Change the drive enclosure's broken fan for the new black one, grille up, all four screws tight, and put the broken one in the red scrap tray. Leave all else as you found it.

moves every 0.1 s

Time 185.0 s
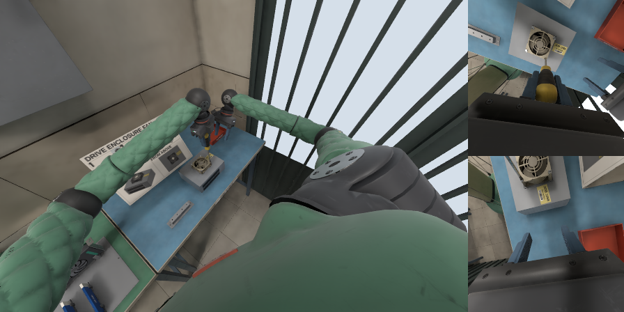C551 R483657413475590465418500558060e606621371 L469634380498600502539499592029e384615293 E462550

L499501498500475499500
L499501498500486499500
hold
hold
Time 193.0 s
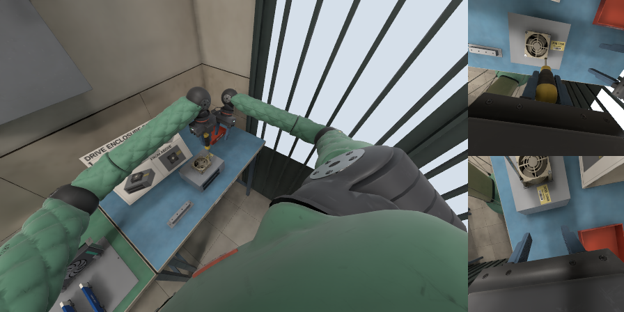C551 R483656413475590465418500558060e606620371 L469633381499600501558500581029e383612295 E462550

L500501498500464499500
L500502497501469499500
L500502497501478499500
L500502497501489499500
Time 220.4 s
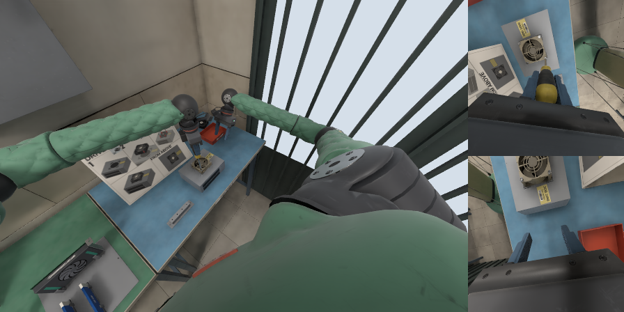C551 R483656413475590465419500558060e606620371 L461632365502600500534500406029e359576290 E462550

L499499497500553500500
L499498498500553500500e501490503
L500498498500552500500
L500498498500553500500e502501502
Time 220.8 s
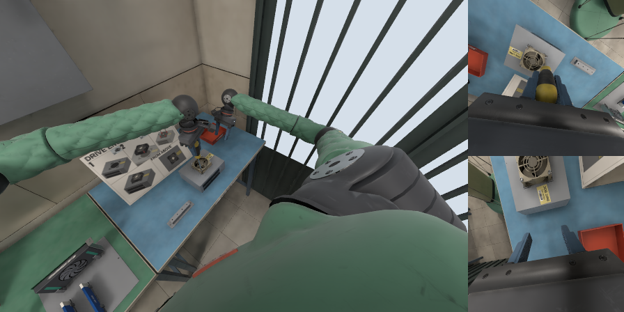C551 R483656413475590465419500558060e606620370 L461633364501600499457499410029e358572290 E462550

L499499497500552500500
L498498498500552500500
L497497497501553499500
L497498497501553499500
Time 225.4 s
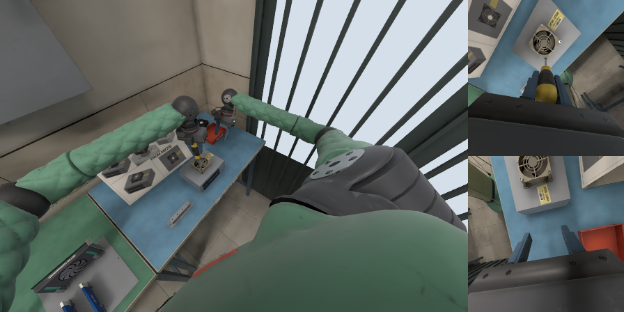C551 R483656413475590465418500558060e606620371 L460634366500600501599500489029e364597287 E462550

L499501498500462499500
L499502498500462499500
L499501498500462499500
L500501498500463499500
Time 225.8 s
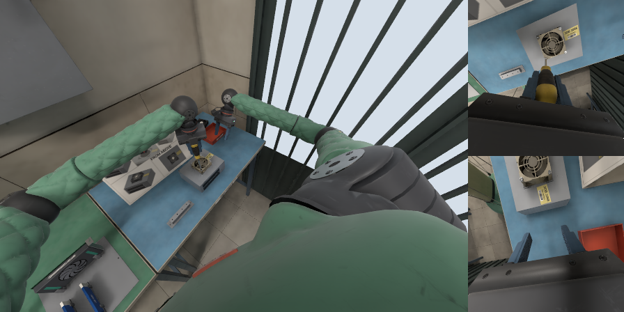C550 R483656413475590465418500558060e606620371 L459634366500600501590500543029e365604285 E462550

L500501498500461499500
L500501498500462499500
L500501498500463499500
L500501498500462499500
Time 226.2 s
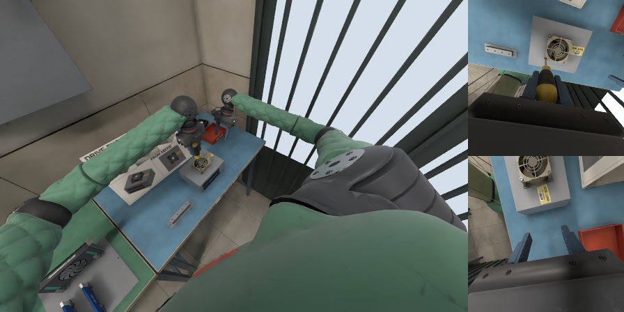C550 R483656413475590465418500558060e606620371 L459634366498600500554501584029e369611284 E462550

L500501497501466499500
L500501497501472499500
L500501497501483499500
L501501499500493499500
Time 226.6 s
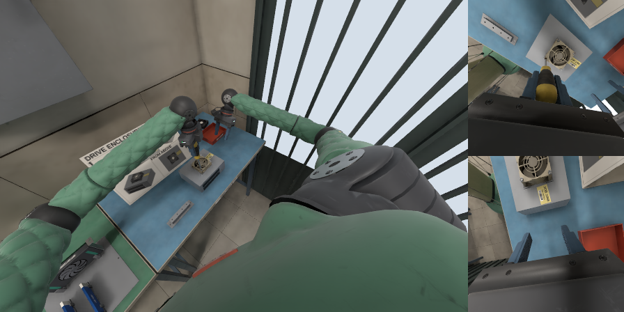C550 R483656413475590465418500558060e606620371 L458634366498600501523500597029e372617283 E462550

hold
hold
L499497498e498495503
L500496498e495489503
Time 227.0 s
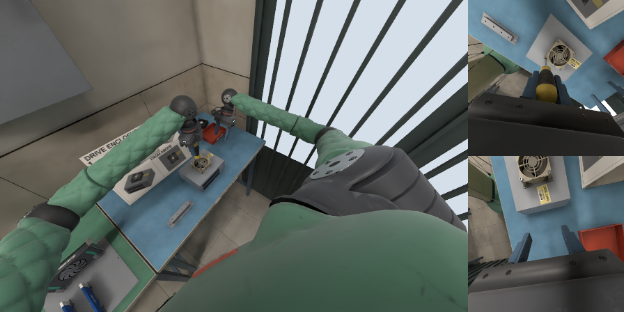C551 R483656413475590465418500558060e606620371 L458633366499600500523500597029e372616283 E462550

L501494498e495486504
L502493498501502500500e494481506
L502495497501511500500e487470508
L501496499500521500500e481454510
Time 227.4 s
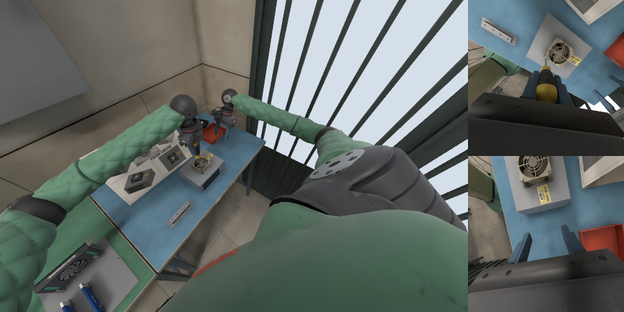C551 R483656413475590465418500558060e606620371 L459632366499600501533499594029e367608285 E462550

L498497499500532499500e483454510
L498498500500539499500
L501499499500544500500e497482506
L501498499500548500500
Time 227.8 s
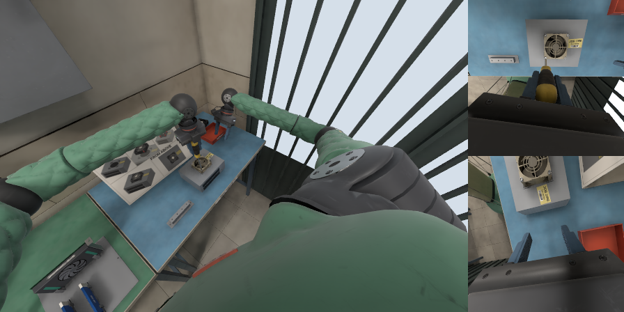C551 R483655413475590465418500558060e606620371 L460632366500600501580499559029e362593287 E462550

L501497499500551500500
L501498498500553500500e499484505
L501497498501552500500
L502498498500552500500
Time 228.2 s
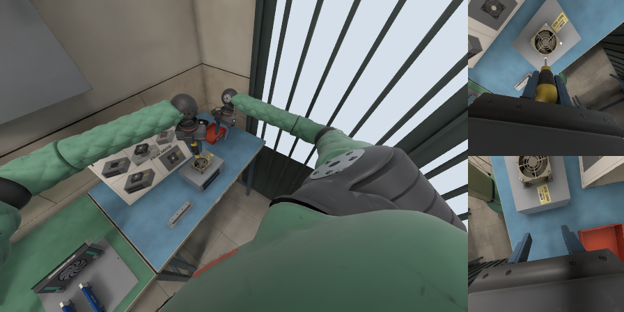C551 R483656413475590465418500558060e606620371 L460632366501600501599499486029e360586288 E462550

L501499498500553500500
L501498498500553500500e500486505
L500498497500554500500
L501497497500554500500
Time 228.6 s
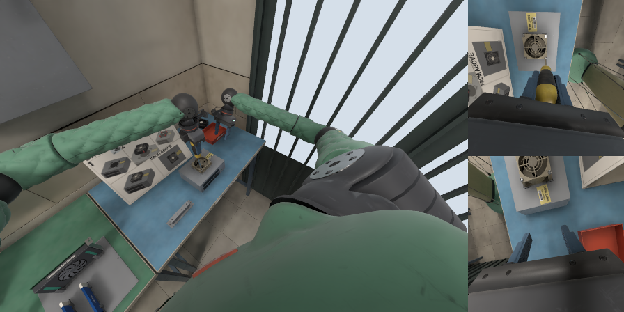C551 R483655413475590465418500558060e606620371 L461632365502600500559499419029e359579289 E462550

L500498497500552500500
L500498496501551500500e500489503
L498498496501553499500
L499499497500552500500
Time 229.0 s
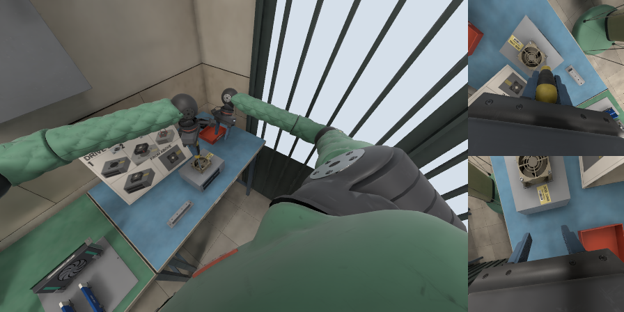C551 R483655413475590465418500558060e606620371 L460631364502600499486500401029e358574290 E462550

L499498498500554500500
L500498499500553500500
L499498498500552500500e502501501
L499499497501553500500
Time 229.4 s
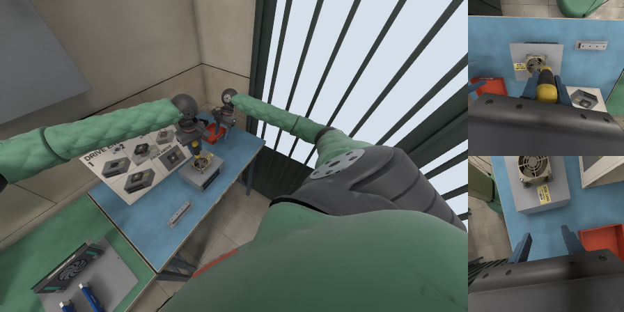C551 R483656413475590465419500558060e606621370 L460632364501600498420500440029e358572290 E462550

L498499497501552500500
L498499498500552500500
L499498499500548500500
L500498499500537500500
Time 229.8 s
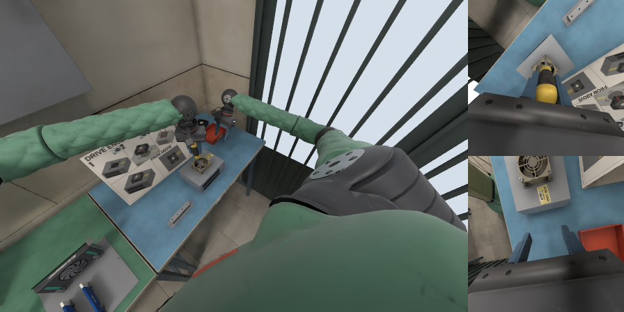C551 R483656413475590465418500558060e606620371 L459633364500600499400500507029e358570290 E462550

L500498499500523500500
L500498499500511500500
hold
hold
hold
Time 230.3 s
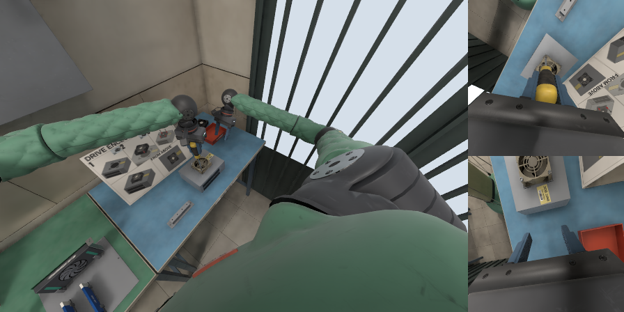C551 R483656413475590465418500558060e606620370 L459632364499600498403500522029e358569290 E462550

L500500497
L500502497
L500504498
L500505499
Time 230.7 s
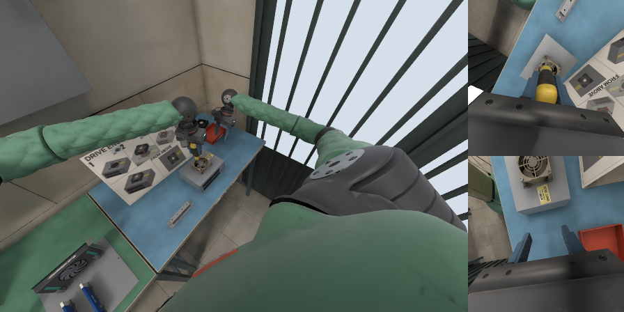C551 R483656413475590465418500558060e606620371 L459634364499600498402499522029e358569290 E462550

L500504498
L500504498
L500503498
L499503499500498499500
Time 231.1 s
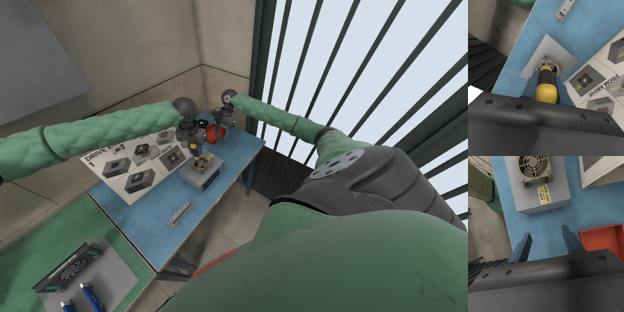C550 R483656413475590465419500558060e606620371 L459634364499600499402499522029e358570291 E462550

L499502499500490499500
L499502498500480499500
L501502497501471500500
L501501497501465500500
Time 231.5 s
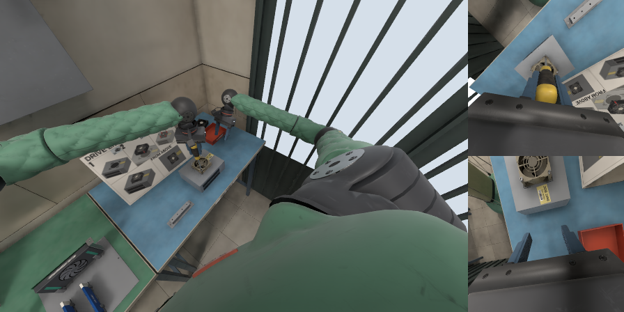C550 R483656413475590465418500558060e606620371 L459634364500600499401500489029e357572290 E462550

L501501498500463500500
L501501498500463500500
L501501498500461500500
L501501498500462500500
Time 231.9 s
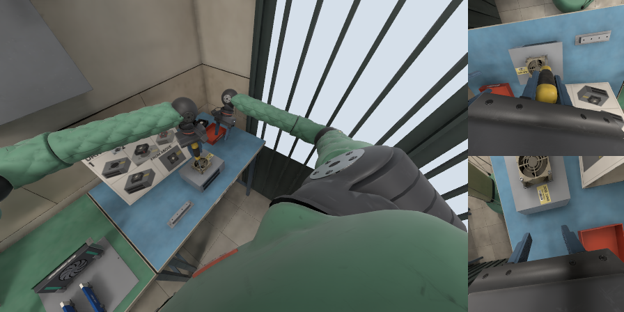C551 R483656413475590465418500558060e606620371 L460634364501600499421500438029e358576289 E462550

L501501500499462500500
L501501500499462500500
L501502498500462500500
L500502498500461500500
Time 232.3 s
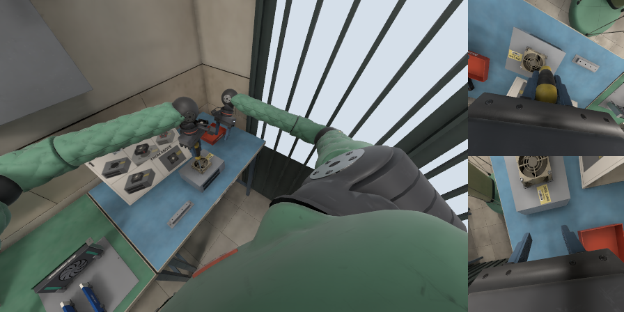C551 R483656413475590465418500558060e606620371 L461634364501600500465500406029e359580289 E462550

L499501498500462499500
L499501499499462499500
L500501499499462500500
L500502499499462500500
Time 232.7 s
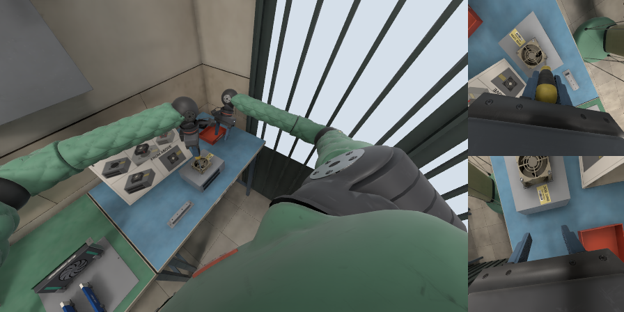C551 R483656413475590465418500558060e606620371 L461634365502600500520500402029e360585288 E462550

L500502499499461500500
L500502499499462500500
L500501499499462500500
L499501497500462499500
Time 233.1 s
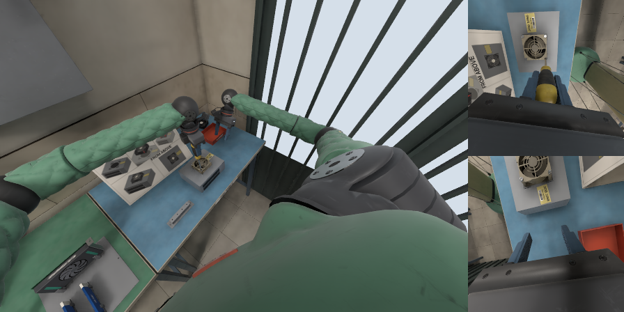C551 R483656413475590465418500558060e606620371 L461634366501600501569500428029e361591288 E462550

L499501497500462499500
L500502499499462500500
L501501499499463500500
L499501499499462499500
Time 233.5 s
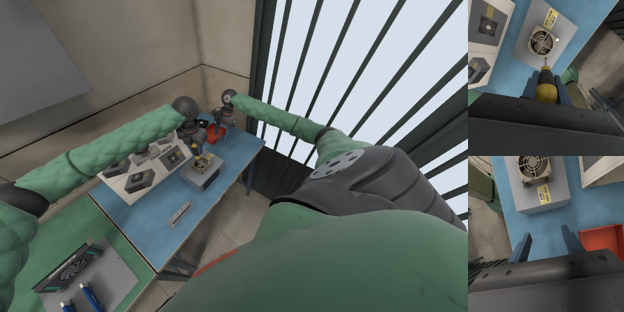C551 R483656413475590465418500558060e606620371 L460634366500600502597500475029e363596287 E462550

L499501497500461499500
L499502497500462499500
L499501497500462499500
L500501498499461499500
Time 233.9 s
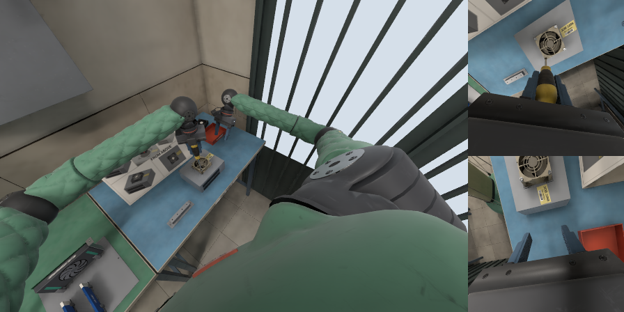C550 R483656413475590465418500558060e606620371 L459634366500600502595499530029e365603285 E462550

L500501498499461499500
L500501498499462499500
L500502499499462499500
L500502497500462499500
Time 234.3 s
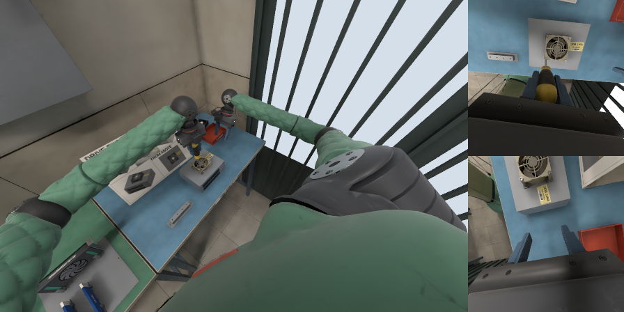C550 R483656413475590465418500558060e606620371 L459634366499600501565500576029e369611284 E462550

L500501497500463499500
L500501498500466499500
L500501498500472499500
L500501498500483499500
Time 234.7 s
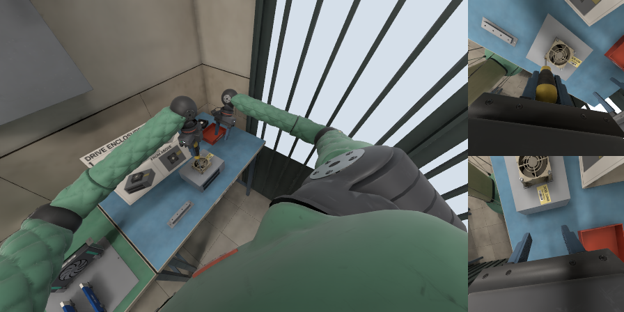C550 R483656413475590465418500558060e606620371 L458634366498600500525500597029e373618283 E462550

L500501497501493499500
hold
hold
L500497498e499494504
